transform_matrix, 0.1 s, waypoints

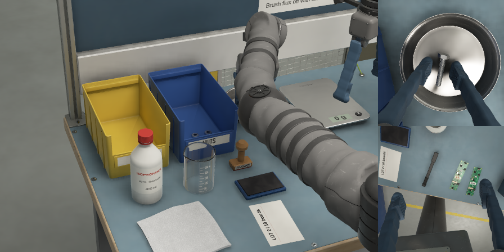R 327 -94 271, 0 0 -100, 2 -100 0, 124. L 667 -146 34, 24 -11 -96, -63 -78 -7, 30. Camera -241 926 925, 60 -57 -57, -68 -73 2
right matrix: 1.000 0.022 -0.001 0.327 0.022 -1.000 0.002 -0.094 -0.001 -0.002 -1.000 0.271; gripper: 0.124
left matrix: 0.741 -0.628 0.239 0.667 -0.622 -0.775 -0.111 -0.146 0.255 -0.066 -0.965 0.034; gripper: 0.030

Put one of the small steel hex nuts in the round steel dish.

left matrix: 0.741 -0.628 0.239 0.667 -0.622 -0.775 -0.111 -0.146 0.255 -0.066 -0.965 0.042
